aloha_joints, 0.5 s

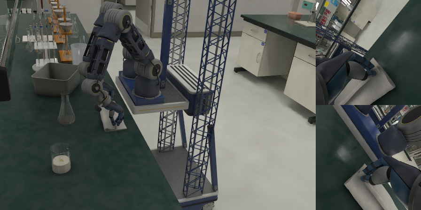R joints -44 36 -1 110 23 67 -160, 428 147 877, 0 0 -100, -99 -11 0, 4, tips 11 30 105, 18 46 106, 3 47 105, -11 42 103. L joints 31 34 -8 115 -20 62 156, 435 407 879, 0 0 -100, 100 0 0, 5, tips 12 -30 105, 18 -46 106, 3 -49 105, -11 -42 102. Torso joints 505. Camera 726 1671 1641, -32 -83 -45, -94 33 7
[0.543, 0.597, -0.135, 2.013, -0.353, 1.088, 2.720, 0.06, 0.012, -0.030, 0.105, 0.018, -0.046, 0.106, 0.003, -0.049, 0.105, -0.011, -0.042, 0.102, -0.762, 0.637, -0.019, 1.923, 0.406, 1.161, -2.784, 0.05, 0.011, 0.030, 0.105, 0.018, 0.046, 0.106, 0.003, 0.047, 0.105, -0.011, 0.042, 0.103, 0.505]

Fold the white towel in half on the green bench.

[0.553, 0.572, -0.152, 2.060, -0.369, 1.059, 2.710, 0.60, 0.013, -0.008, 0.104, 0.018, -0.070, 0.105, 0.003, -0.069, 0.105, -0.011, -0.070, 0.103, -0.773, 0.612, -0.005, 1.964, 0.416, 1.140, -2.772, 0.60, 0.013, 0.008, 0.104, 0.018, 0.071, 0.105, 0.003, 0.068, 0.105, -0.012, 0.070, 0.103, 0.505]
